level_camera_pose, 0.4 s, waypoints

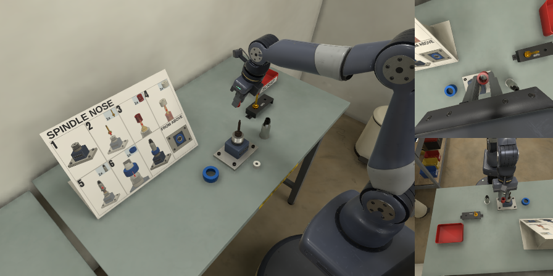R 106 618 746, -23 96 19, 64 0 77, 23. Base. Camera 800, 0 73 68, 100 0 0
R526654436477596519564500577023 B500500500

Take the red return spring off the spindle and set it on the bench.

R525671452479595522571500570011
